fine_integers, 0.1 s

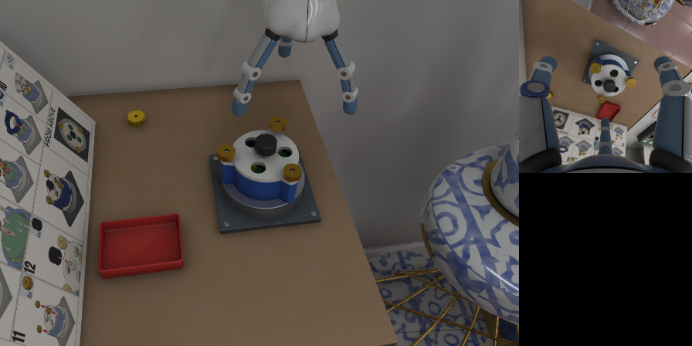R 461 -61 181, 0 0 -100, 0 100 0, 142, tips 0 -82 147, 71 41 147, -71 41 147. Base. Camera 561 425 565, -9 -65 -75, -100 8 5
46101,-6137,18111,-2,-31403,7,14210,0,-8182,14668,7074,4072,14674,-7074,4072,14674,0,0,0

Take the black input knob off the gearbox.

46023,-6104,18149,-1,-31415,4,14210,0,-8180,14669,7073,4070,14675,-7073,4070,14675,1552,-1400,473
